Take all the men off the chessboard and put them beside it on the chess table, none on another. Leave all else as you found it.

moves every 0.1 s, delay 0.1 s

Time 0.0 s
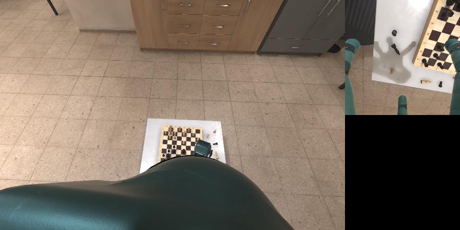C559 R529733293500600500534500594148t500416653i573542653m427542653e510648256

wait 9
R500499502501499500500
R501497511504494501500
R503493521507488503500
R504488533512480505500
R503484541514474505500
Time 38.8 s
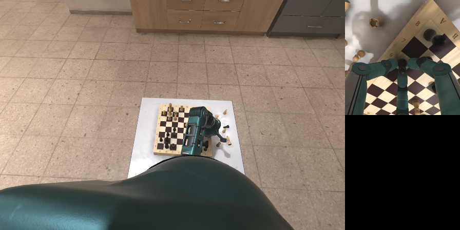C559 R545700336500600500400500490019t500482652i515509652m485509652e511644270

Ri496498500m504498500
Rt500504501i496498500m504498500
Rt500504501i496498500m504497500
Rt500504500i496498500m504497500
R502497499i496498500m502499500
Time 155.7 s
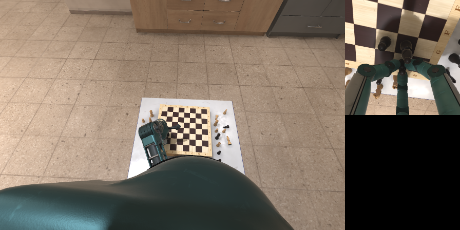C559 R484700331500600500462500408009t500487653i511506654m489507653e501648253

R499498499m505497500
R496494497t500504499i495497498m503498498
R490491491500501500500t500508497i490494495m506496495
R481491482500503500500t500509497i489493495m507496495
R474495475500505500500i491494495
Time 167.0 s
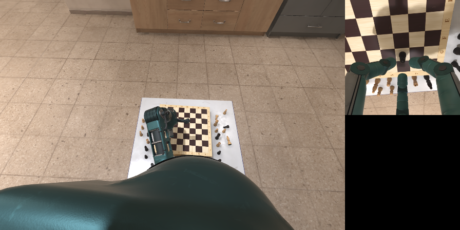C559 R494690340500600500438500422026t500479653i519511653m482510653e499646263

R500503499
R499516498500501500500
R499528497
R499527498
R499517500
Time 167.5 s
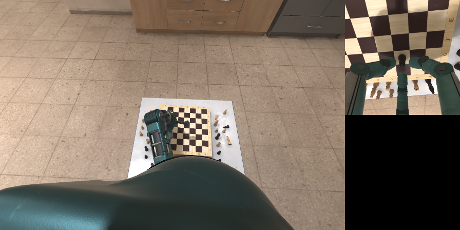C559 R494697339500600500437500422026t500479653i519511653m482510653e500647262

R499507501
hold
R500500500
hold
Rt500504500i497498500m503498500
Rt500506500i495497500m505497500
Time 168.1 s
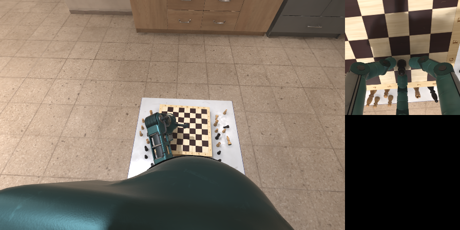C559 R494700339500600500437500422025t500479653i518511653m482510653e500647262

Rt500506500
Rt500506500i495497500m505497500
Rt500506500i495497500m505497500
Rt500506500i495497500m505497500
Rt500506499i495497499m505497499
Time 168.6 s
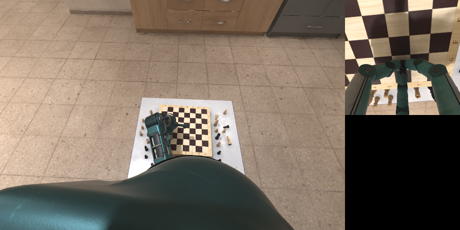C559 R494700339500600500437500422009t500489653i512507653m489506653e500647262

Rt500503498i496497497m504498497
Rt500507496i491495494m509495494
Rt500510494i487492492m513493492
R499499499
R497495496
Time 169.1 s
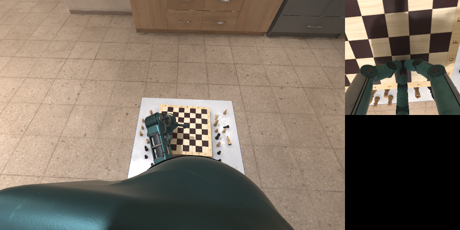C559 R494700339500600500437500422005t500490652i510506652m490506652e500647262

R494491491
R487489481500499500500
R480490472
R475493466500498500500
R472496464500498500500
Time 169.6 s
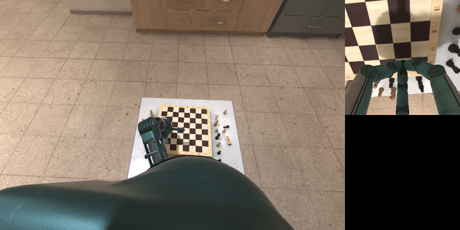C559 R486695328500600501438501421005t500490652i510506652m490506652e500648254

R470499462499498500500
R470501462499498500500
R470504463499497500500
R471508464499497501500
R474517466
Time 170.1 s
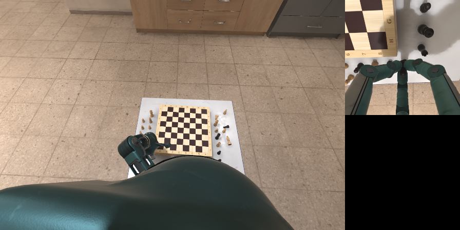C559 R470697308501600500442501419005t500490652i510506652m490506652e503648245

R477526471500498501500
R485532482
R493533493499498500500
R498525499
R500515500
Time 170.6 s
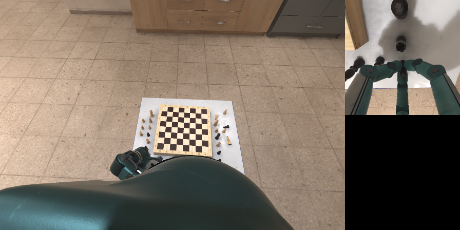C559 R464711300501600500444500417005t500490652i510506652m490506652e504649244

R500506500
R500502500
hold
hold
R500500500
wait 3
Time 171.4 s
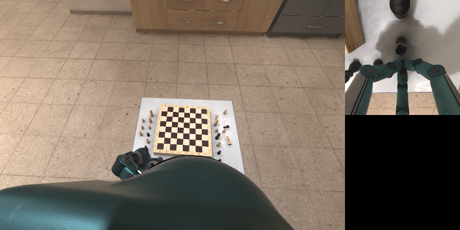C559 R464712300500600500444500417006t500490652i510506652m490506652e504649244

R500500500
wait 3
Rt500506497i491495495m509495495
Rt500502499i497499499m503499499
Rt500499500i501500500m499500500
Rt500499500i501501500m499501500
Rt500498500i502501500m498501500
Rt500498500i502501500m498501500
Rt500493500i505503500m495503500
Rt500491500i506504500m493504500
Rt500493500m495503500
hold
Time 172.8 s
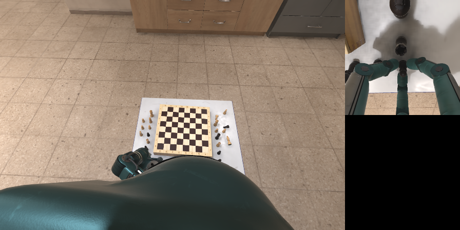C559 R464712300500600500444500417022t500481653i517510653m483510653e504649244

hold
hold
R500498500
R500490500
R501480499
R501469499
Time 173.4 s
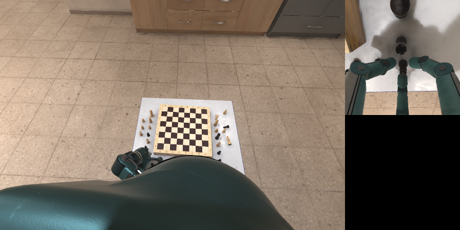C559 R464709300500600500444500417026t500479653i519511653m482511653e505649244

R500461499
R499458500
R499458500
R500457501
R500461500
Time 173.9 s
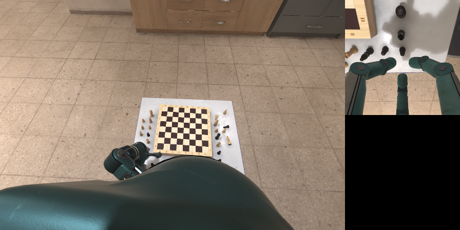C559 R464689300500600500444500417026t500479653i519511653m482511653e503648245

R500476500
R500492500
hold
hold
R504499511t500497500i502501500m497502500
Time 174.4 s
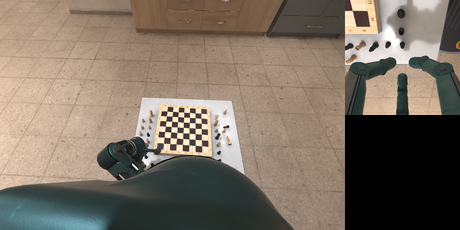C559 R464680300500600500444500417026t500479653i519511653m482511653e501648247

R509498523500501499500t500491500i507504500m492504500
R516496534499501498500t500486500i512507500m488507500
R522495540499501497500t500484500i515509500m485508500
R527495542500501497500t500483500i516509500m484509500
R531495541500502497500t500483500i516509500m484509500
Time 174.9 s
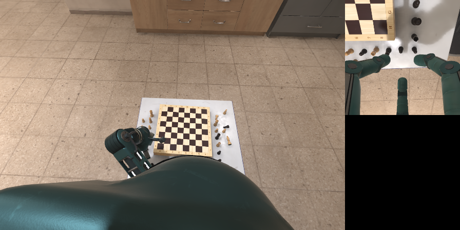C559 R471679315503600498443500418057t500462653i532518653m468518653e497647255

R535493539500502496500t500483500i516509500m484509500
R537491538501501496500t500482500i516509500m484509500
R539491535501501496500t500482500i516509500m484509500
R541492532500502496500t500482499i516509499m484509499
R543493529500502496500t500485500i516509499m484509499
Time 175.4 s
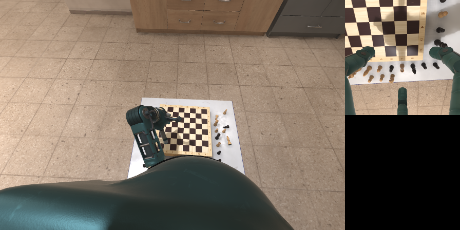C559 R490675334509600498441503419113t500434653i556532653m444532653e497645267

R544493526501501495500t500484500i515509499m485509499
R545492523501501495500t500491500
R547491521500502495500t500495500
R550489519500502496500t500498499
R551489516500502496500t500499500
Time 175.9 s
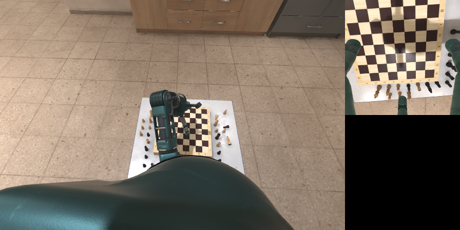C559 R514671347516599496439507421148t500416653i573542652m427542652e502642277

R551489512500502495500
R552488510500502495500
R552489507500502495500
R550490505500502495500
R541491502500502496500
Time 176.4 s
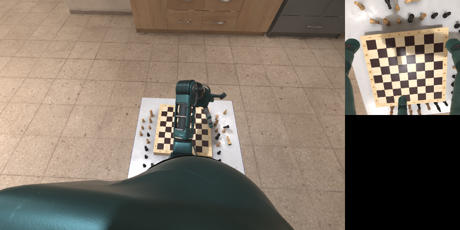C559 R542665353523597495437511423148t500416653i574542652m426542652e510639283

R529493500500502497500
R515496499
hold
R500500500
hold
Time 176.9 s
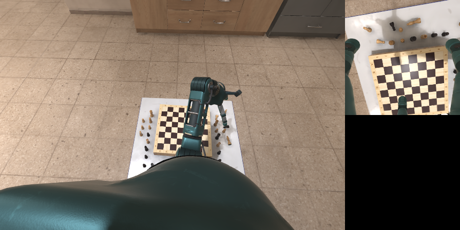C559 R553662353526596494435513425148t500416653i574542652m426542652e513638285

hold
hold
hold
hold
hold
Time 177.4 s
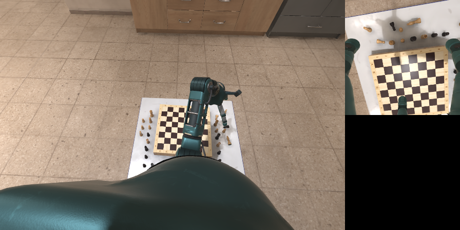C559 R552662353527596494435513425148t500416653i574542652m426542652e513638285

hold
hold
hold
hold
hold
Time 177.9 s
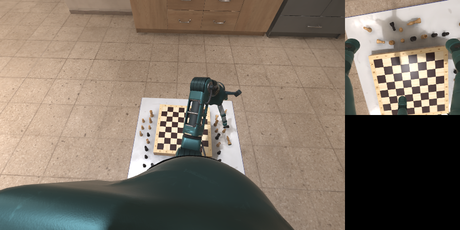C559 R552662353527596494435513425148t500416653i574542652m426542652e513638285

done
